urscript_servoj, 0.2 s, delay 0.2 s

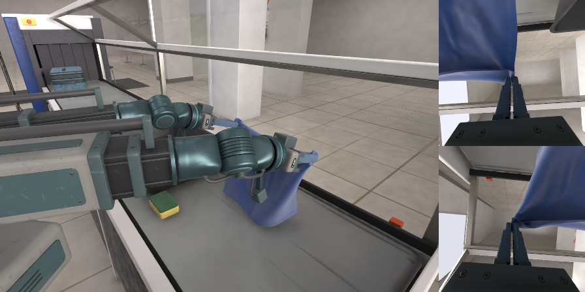R joints 68 24 24 46 -30 -50, 378 -745 268, 66 -67 -34, 71 70 0, 4. L joints -57 134 135 -28 -23 31, 573 -553 269, 66 -67 -34, 71 70 -1, 4. Torso joints 611. Camera -139 -611 529, 90 13 -42, 13 -99 -1
servoj([1.1806, 0.024, 0.024, 0.8093, -0.5181, -0.8808]) # right
rq_move(243) # right
servoj([-0.9925, 0.134, 0.135, -0.4954, -0.3946, 0.5386]) # left
rq_move(243) # left
set_torso([0.611])

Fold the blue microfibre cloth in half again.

servoj([1.1791, 0.025, 0.024, 0.7884, -0.5238, -0.8644]) # right
rq_move(237) # right
servoj([-0.9926, 0.135, 0.136, -0.4822, -0.4057, 0.5261]) # left
rq_move(255) # left
set_torso([0.659])
